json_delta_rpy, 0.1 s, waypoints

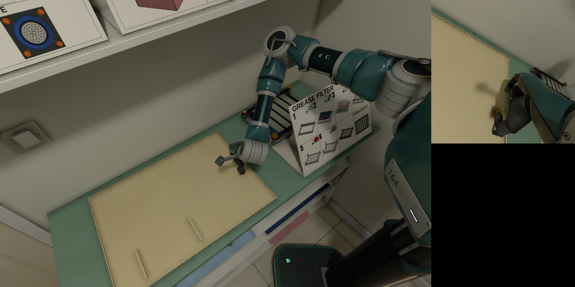R 409 -295 914, 0 0 -100, 34 -94 0, 33, tips 16 14 111, 16 80 113, 6 44 74, -10 40 66, -21 39 60. Base. Camera 416 225 1649, 8 -65 -76, -100 -4 -7

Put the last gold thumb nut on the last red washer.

{"arm": {"position": {"x": -19.3, "y": 0.1, "z": -23.7}, "rotation": {"roll": 0.0, "pitch": 0.1, "yaw": 3.8}, "grip": 0.27, "thumb": {"thumb_x": 0.1, "thumb_y": 3.1, "thumb_z": -4.1}, "index": {"index_x": 0.9, "index_y": -4.9, "index_z": -5.2}, "middle": {"middle_x": 0.0, "middle_y": 0.0, "middle_z": 0.1}, "ring": {"ring_x": 0.6, "ring_y": 0.4, "ring_z": 0.1}, "little": {"little_x": 0.3, "little_y": 0.0, "little_z": 0.3}}, "base": {"forward": -0.3, "left": -0.3, "turn_left": 0.1}}
